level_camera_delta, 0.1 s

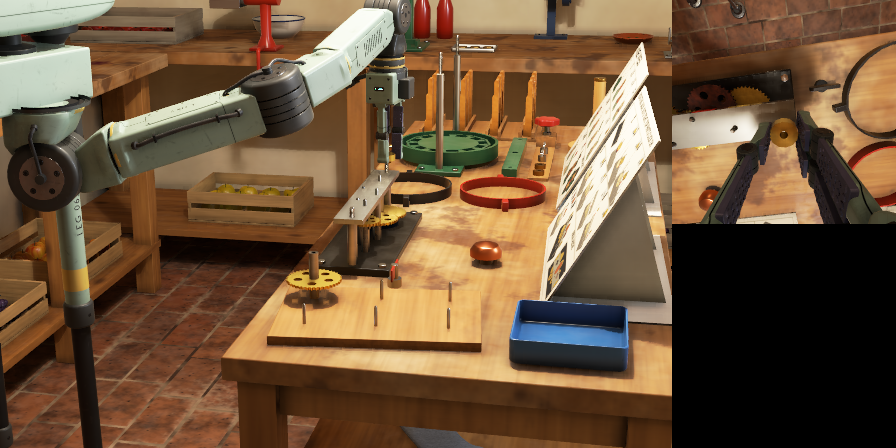R 86 470 1987, 0 100 0, 36 0 93, 27. Base. Camera 603, 0 29 96, 100 1 0

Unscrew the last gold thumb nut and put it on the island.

R502486502500507500473 B500500500
